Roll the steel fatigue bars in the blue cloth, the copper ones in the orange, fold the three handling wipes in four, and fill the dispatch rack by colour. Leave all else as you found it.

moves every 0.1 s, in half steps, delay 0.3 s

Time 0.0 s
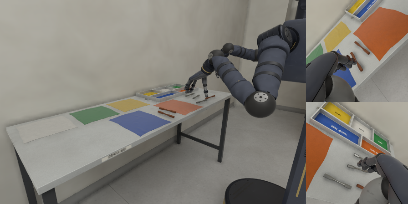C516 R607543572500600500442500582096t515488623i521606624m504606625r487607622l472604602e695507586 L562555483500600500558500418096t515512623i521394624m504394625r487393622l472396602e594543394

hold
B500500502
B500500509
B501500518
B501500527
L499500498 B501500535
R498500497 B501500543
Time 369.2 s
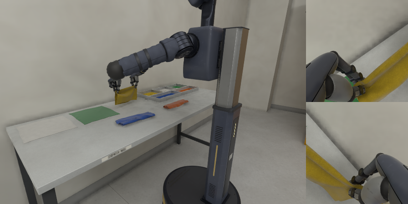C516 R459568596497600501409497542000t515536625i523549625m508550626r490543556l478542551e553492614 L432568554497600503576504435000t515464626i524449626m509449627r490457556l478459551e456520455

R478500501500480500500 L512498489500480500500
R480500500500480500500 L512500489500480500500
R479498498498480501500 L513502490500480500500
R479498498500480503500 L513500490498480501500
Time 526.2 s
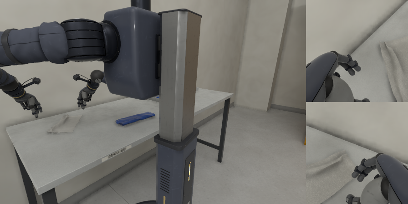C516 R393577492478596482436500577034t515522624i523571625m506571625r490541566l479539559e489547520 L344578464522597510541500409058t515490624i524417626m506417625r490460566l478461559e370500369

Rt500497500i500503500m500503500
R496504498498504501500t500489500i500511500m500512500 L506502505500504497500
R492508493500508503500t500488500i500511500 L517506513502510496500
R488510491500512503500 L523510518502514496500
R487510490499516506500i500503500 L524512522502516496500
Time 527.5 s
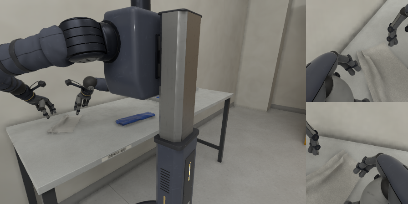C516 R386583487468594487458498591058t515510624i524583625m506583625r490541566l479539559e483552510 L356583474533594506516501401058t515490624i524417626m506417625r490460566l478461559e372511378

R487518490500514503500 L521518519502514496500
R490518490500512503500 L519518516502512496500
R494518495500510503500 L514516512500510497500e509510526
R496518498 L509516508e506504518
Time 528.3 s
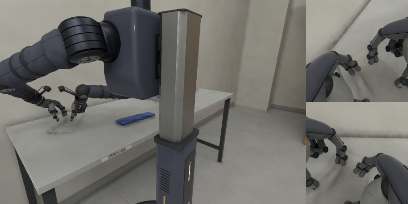C516 R381591484462592493476497597058t515510624i524583625m506583625r490541566l479539559e478556499 L364590482539592502497503400058t515490624i524417626m506417625r490460566l478461559e376519391

R500514503 L500516500
R501510502 L500512500
R500508500 L500506500
R500506500 L500506500
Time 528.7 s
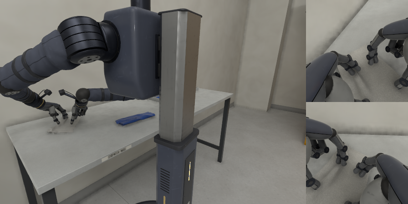C516 R381595483461592494476496597058t515510624i524583625m506583625r490541566l479539559e479557498 L365595482539592502496503400058t515490624i524417626m506417625r490460566l478461559e377522393

R499506498 L500506500
R500506500
R500508500 L500504500
L500506500
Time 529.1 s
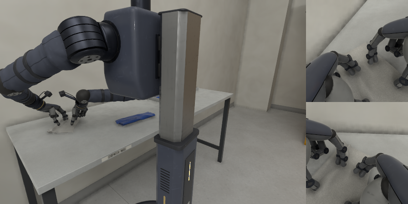C516 R381597484461592494476496597058t515510624i524583625m506583625r490541566l479539559e479557498 L365597482539592502497503400058t515490624i524417626m506417625r490460566l478461559e378524394

R502508499 L500506500m500499501
hold
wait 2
R500510500496500498500 Lm500498501
Rt499499501m499499501 L500508500t500500501
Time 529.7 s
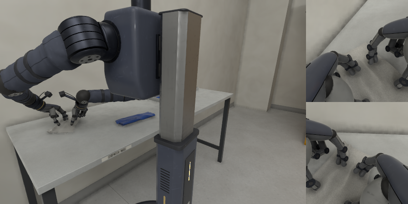C516 R381597483461592494476496597058t515511624i524583625m507584625r490541566l479539559e479557497 L365597482539592502497504400058t515490624i524417626m507417625r490460566l478461559e378524394

hold
Lm499498501
hold
R501512502i500499500 Lm499498501
Rt500504499i500497500m500497500r500500499l500500499
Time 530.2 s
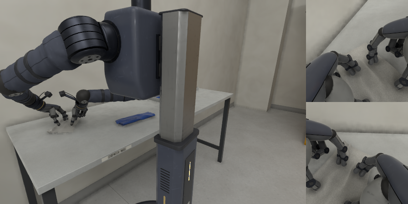C516 R381597483461592493476497597058t515510625i524583625m507584625r490541566l479539559e479557497 L365597482539592502497504400058t515490625i524417626m507417625r490460566l478461559e378524394

Rt500509499i500495500m500495500r500500497l500500497 Lt500498499i500502500m500501500
Rt500515498i500492500m499492499l501500497 Lt500492499i499505499m500505499r500499498l501500499
Rt500517498i499491499m499490499r500500497 Lt500485498i499508499m500508498r500500497l501500497
R502510499t500514498i499490499m499489499r500500497l501501498 Lt500483498i499509499m499510499
Rt500511498i500491499m499490500l500500498 Lt500485498i500509500m499510499r500500497
Rt500508498i500492499m499491499r500500497l500500498 L499506498500500500500t500489498i500508499m499509499r500500497l501499498
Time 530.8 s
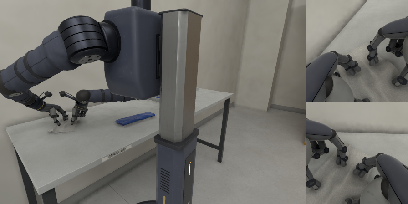C516 R381597484461592493476497597046t516518624i524578625m507580624r490541563l479539557e479557497 L365597482539592502497504400054t516488624i524419625m507418625r490460566l478461559e378524394

Rt500506498i500494499m499492499r500500497l500500498 Lt500492498i500508499m499509499l501499498
Rt500501500i500497500m499495500l500501498 L498506497t500493499i500507499m499508500r500500497l500499498
R500508500t500497502m500498502r499501497l500501498 Lt500497500l500500498
Rt500495502i500501501m500500502 Lt500501501m500502501r500499497l500500498
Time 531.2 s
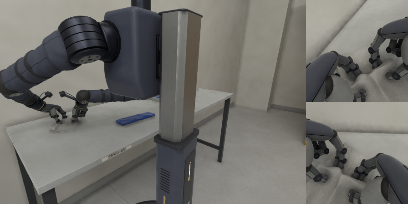C516 R381597483461592493476497597019t516534622i523566624m507569623r491540560l479540555e479557497 L365597482539592502496504400025t516469622i523430625m507429623r490460562l479460556e379524394

R502508499t500495502r499502499 Lt500504502i500500501l500499498
Ri500500501r500501501l500500501 Lt499505502m500500502
Rt500497501m500501502r500500503l500500502 Lt499504501r500498500
Rr500499504l501499503 Lr500499501l500501502
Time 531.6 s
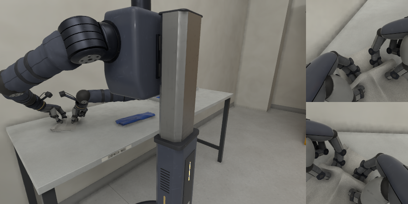C516 R381597483461592493476497597016t516533623i523564624m506564623r490541557l479541552e479557497 L365597482539592503496504400013t516464622i523436624m506437623r490460559l479460553e379525394

Rl501499503 Lt500502500r500500503
Rr500499503l501499503 Lt500502501r500501503l501501503
Ri501500500 Lr500501503l501501503
Rt500501500m500500501r500500502l500500502 Lt500500501m500500501r500500503
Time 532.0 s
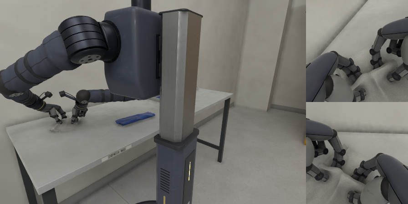C516 R381597483461592493476497597020t516529624i523564625m507564624r490541560l479540554e479557497 L365597482539592503496505400018t515470623i523436625m506437624r490458558l478459553e378524394

R500510500502500499500t500506499i500497499m499498500l500500501 L499508496500500500500t501494499i500503500m500503500r500500501
Rt501512497i499494498m499495499r500501498l500501498e497498502 L499508496502500499500t501488497i500506499m500506499r500499498l500499499
R502508499503500500500t501515496i499492498m499494499 L499508496502500499500t501485495i499508498m499507498l500500498
R502508499504502499500m500494499r500500497 L498506497503500500500t501488496m499506498r500500497l500500498
R502506499504502499500r500500497l500501498 L498506497504500499500i500504499r500500497l500499498
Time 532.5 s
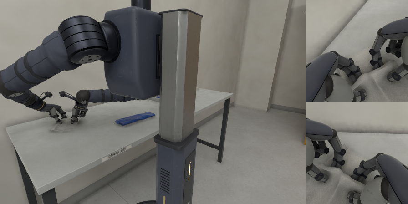C516 R381597483461592494476496597018t516530624i524563625m507563623r490541563l479540557e479557497 L365597482539592503496505400018t515470624i523436625m506438624r490459563l479461556e378524394

R502506499506500501500t500506498i499496499m500496500l500501498 L498504497504500499500m500503500l501499498
R500506500506500501500i499495499m499495500r500501497l500501498 L498504497504500499500i500504500m500504500r499499497l500499498
R501504502504500499500r500501497l500501498 L499504498504500499500t500494498i499504499l500499498
R503506500504500499500t500507498i500495499 Lt500493498i499505499m500505499
